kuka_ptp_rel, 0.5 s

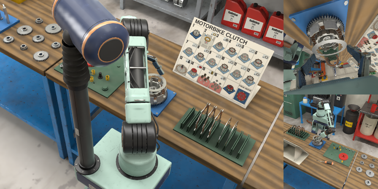R joints -38 53 7 78 -36 86 -32, 471 202 998, 0 -71 -71, 100 1 -1, 120. Torso joints 431. Base. Camera -551 -352 2113, 59 36 -72, 56 -83 5

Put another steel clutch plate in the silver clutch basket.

PTP_REL {A1 -0.12, A2 1.62, A3 -0.15, A4 -0.22, A5 -0.14, A6 -1.19, A7 0.75}
GRIP(110.2)
